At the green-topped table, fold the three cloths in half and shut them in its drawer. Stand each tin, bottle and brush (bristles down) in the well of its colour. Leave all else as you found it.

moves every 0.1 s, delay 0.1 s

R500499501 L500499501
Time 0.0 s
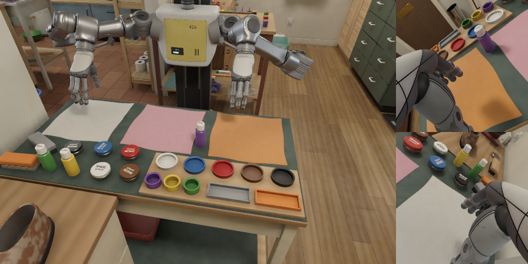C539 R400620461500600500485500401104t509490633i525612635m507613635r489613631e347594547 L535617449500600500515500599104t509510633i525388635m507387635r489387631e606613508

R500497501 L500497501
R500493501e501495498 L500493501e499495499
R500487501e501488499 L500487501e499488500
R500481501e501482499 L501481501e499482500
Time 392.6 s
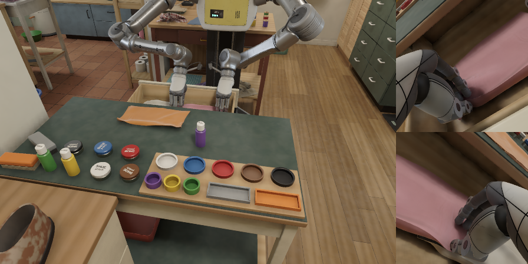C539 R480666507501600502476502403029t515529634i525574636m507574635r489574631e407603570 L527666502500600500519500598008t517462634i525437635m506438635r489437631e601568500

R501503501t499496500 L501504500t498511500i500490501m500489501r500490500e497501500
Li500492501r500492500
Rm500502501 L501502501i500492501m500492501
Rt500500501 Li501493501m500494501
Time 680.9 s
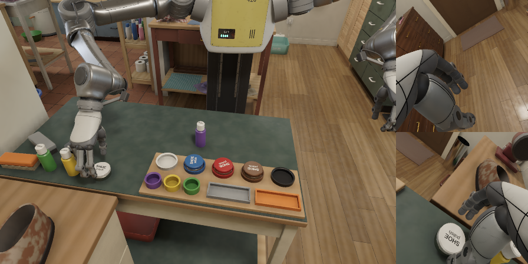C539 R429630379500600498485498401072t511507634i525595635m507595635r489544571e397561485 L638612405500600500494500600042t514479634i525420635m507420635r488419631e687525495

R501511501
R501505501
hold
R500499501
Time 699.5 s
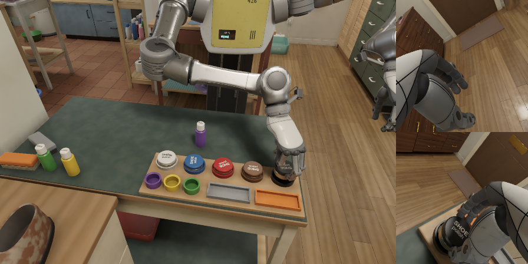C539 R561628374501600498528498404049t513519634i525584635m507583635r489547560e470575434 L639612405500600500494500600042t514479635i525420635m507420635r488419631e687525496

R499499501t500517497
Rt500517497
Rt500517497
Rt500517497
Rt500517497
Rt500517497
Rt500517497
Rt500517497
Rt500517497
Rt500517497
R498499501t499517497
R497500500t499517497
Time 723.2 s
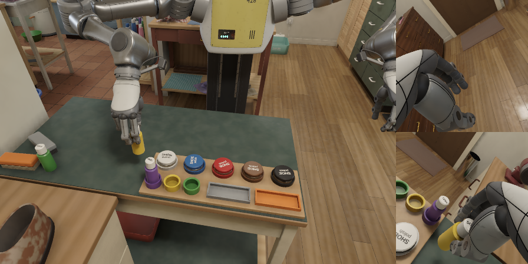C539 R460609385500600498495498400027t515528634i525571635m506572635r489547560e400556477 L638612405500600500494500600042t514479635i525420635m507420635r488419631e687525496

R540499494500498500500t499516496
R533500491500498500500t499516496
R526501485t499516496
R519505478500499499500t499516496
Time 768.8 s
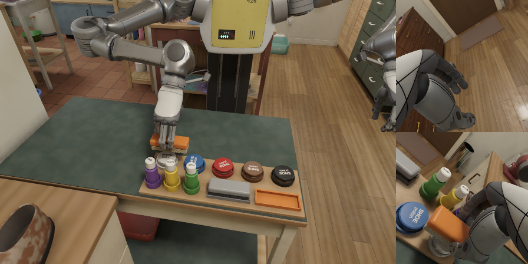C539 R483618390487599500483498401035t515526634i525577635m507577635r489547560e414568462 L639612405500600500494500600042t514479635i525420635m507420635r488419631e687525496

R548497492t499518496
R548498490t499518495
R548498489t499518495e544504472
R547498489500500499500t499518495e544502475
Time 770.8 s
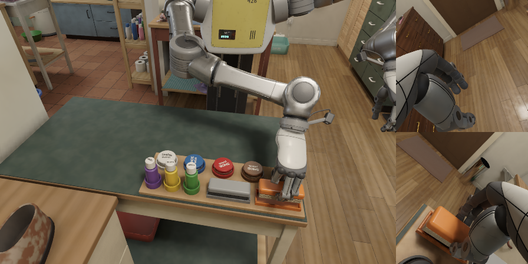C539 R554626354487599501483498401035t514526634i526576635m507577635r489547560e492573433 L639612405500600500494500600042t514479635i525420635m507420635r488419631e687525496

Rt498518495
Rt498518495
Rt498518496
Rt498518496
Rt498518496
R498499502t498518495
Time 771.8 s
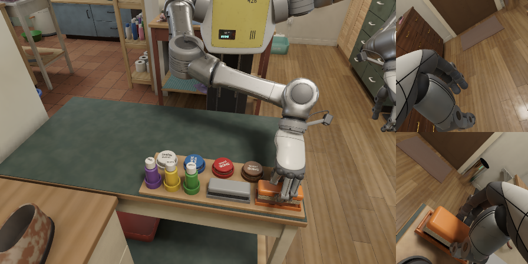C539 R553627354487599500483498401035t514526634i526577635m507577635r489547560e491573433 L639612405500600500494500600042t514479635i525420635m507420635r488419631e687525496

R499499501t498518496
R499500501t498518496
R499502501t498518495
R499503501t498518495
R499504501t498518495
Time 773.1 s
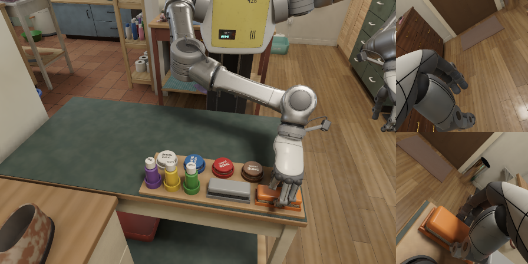C539 R553631353487599500483498401036t514525634i526577636m507578635r489547560e492576434 L639612405500600500494500600042t514479635i525420635m507420635r488419631e687525496

Rt498517496
Rt498517496
Rt499509498i499496499m500496499
Rt500501500i500499500m499500500
Rt500499500i500501500m500501500
hold
Rt500499500i500501500m500501500
Rt500499500i500501500
Rt500498500i500502500m500502500
hold
Rt500498500r500499503
Rt500499500m500499500r500499505
Rt500497500i500502500m500502500r500499506
Rt499495500i500504500m500504500r500499506
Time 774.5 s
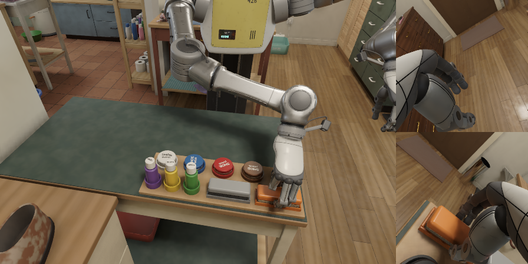C539 R553631353487599500483498401043t514522634i526580636m507581635r489546563e492576434 L639612405500600500494500600042t514479635i525420635m507420635r488419631e687525496

Rr500499505
Rr500498504
hold
hold
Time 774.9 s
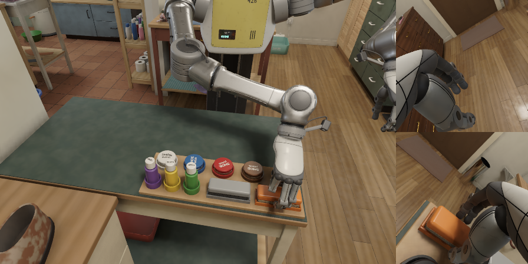C539 R553631353487599500483498401051t513517634i526584636m507584635r489544570e492576434 L639612405500600500494500600042t514479635i525420635m507420635r488419631e687525496

Rr500500501
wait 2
R499494502t500499500i499501500m500501500
R499488502
R499480501t499497500i500504500m500504500e502487497
R498474503t500499500i500502500m500501500
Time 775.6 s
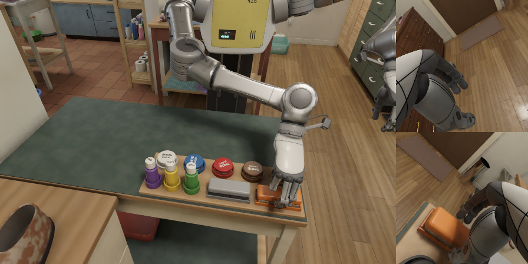C539 R553629353487599500483498401053t513516634i525585636m507585635r489543571e491575434 L639612405500600500494500600042t514479635i525420635m507420635r488419631e687525496

R495467509500499499500t499496500i500504500m500504500
R491463515500498498500t500499500i500501500m500501500
R487464520500498498500t499496500i500504500m500504500
R484470524501498498500t500499500i500501500m500501500e471489499
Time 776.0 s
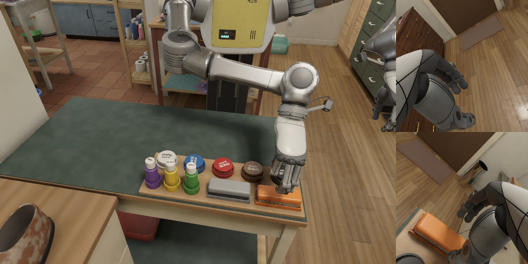C539 R552616356489599499484497401060t512513634i525589636m507589635r489543571e485568432 L639612405500600500494500600042t514479635i525420635m507420635r488419631e687525496

R479475529501497498500t499496500i500504500m500504500e466490500
R474478532501497498500t500498500i500501500m500502500e461494503
R470481535501497498500t499495500i500505500m500505500e458496506
R469483536501497498500t500498500i500502500m500502500
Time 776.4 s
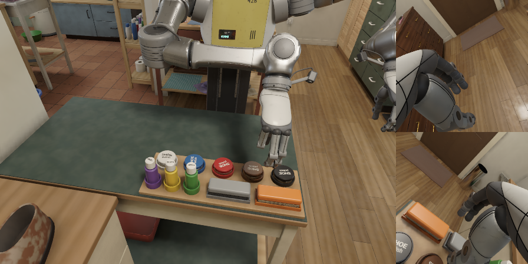C539 R544605368492600498488497401066t512510634i525592636m507592635r489543571e469564432 L639612405500600500494500600042t514479635i525420635m507420635r488419631e687525496

R468486537501497498500t499496500i500505500m500505500
R469489536502497498500i500502500m500503500
R469491535502497498500t499494500i500505500m500505500
R469492534501497499500t500497500i500503500m500502500
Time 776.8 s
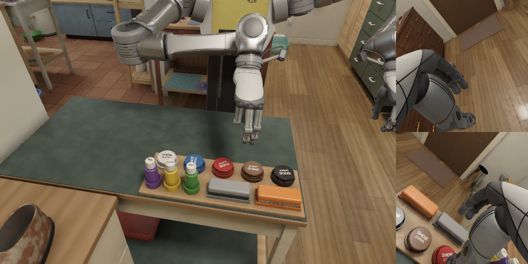C539 R531599382495600497493497400074t511506634i526596636m507597635r489543571e450564437 L639612405500600500494500600042t514479635i525420635m507420635r488419631e687525496

R468493534501498499500t499495500i500505500m499505500e462498518
R468494533501498498500e462495520
R469496531502498498500t499494500i500506500m500506500e465498521
R472497528502498499500t499493500i500508500m500508500
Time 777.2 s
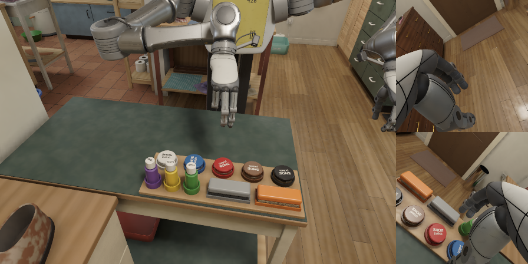C539 R518596396498600497496497400085t510500634i526601636m507602635r489543571e434563445 L639612405500600500494500600042t514479635i525420635m507420635r488419631e687525496

R478498522501498499500t499491499i500509500m500510500
R484500516i500506499m500507500
R491500509
hold
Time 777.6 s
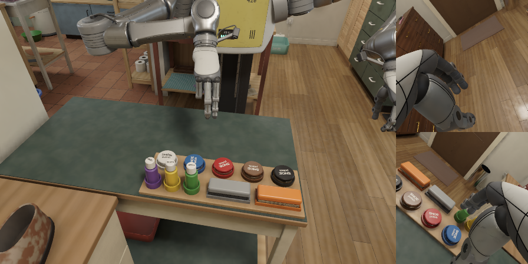C539 R509595405500600497499497400104t509491633i526612635m507612636r489543571e423564452 L639612405500600500494500600042t514479634i525420635m507420635r488419631e687525496

hold
R499499501
hold
hold
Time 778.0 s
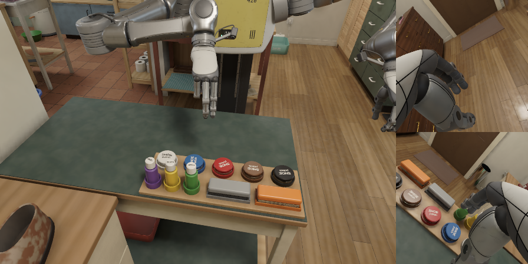C539 R508595406500600498499498400104t509490633i526612635m507612636r489543571e422563453 L639612404500600500494500600042t514479634i525420635m507420635r488419631e687525495

hold
hold
hold
hold
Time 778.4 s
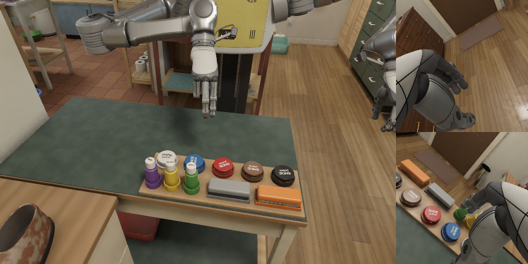C539 R508595406500600498499498400104t509490633i526612635m507612636r489543571e422563453 L639612405500600500494500600042t514479635i525420635m507420635r488419631e687525496

hold
hold
hold
hold
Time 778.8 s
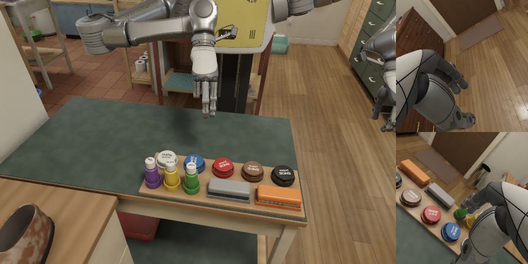C539 R508595406500600498499498400104t509490633i526612635m507612636r489543571e422563453 L639612405500600500494500600042t514479635i525420635m507420635r488419631e687525496

done
